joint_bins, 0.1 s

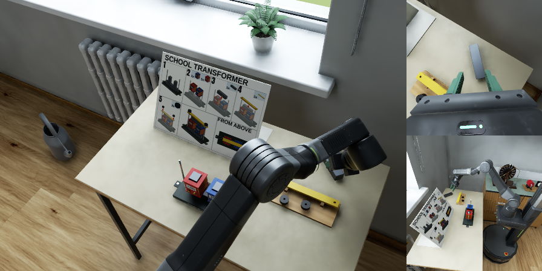R joints 16 60 46 29 62 -70, 767 -166 88, 35 35 -87, 68 -73 -2, 50. Torso joints 405. Base. Camera 11 -308 1110, 47 43 -77, 58 -81 -10

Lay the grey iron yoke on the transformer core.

128 133 121 129 133 121 115 128 128 128 128
